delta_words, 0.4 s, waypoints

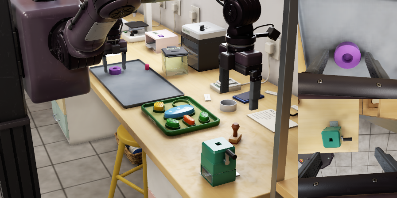R 198 449 1051, 0 100 0, 42 0 -91, 110. L -178 685 1967, 0 100 0, 93 0 37, 74. Base. Camera 713, -2 39 92, 100 4 0

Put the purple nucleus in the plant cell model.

R left 1 tipaway 0 L right 0 tipaway 0 close 32 B500500500
